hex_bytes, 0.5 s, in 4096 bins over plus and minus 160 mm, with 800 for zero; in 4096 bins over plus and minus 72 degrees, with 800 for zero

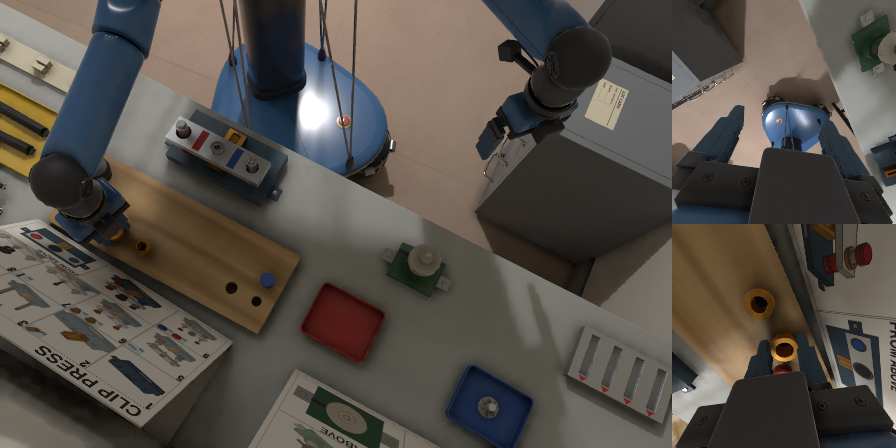R -324 964 292, 0 100 0, -68 0 -74, 32. L 338 808 409, 0 100 0, -93 0 -36, 94. Base. Camera 1011, 6 95 31, 100 -7 0

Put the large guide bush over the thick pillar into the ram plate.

7E172162F800800800BED800800800800800800000800800800
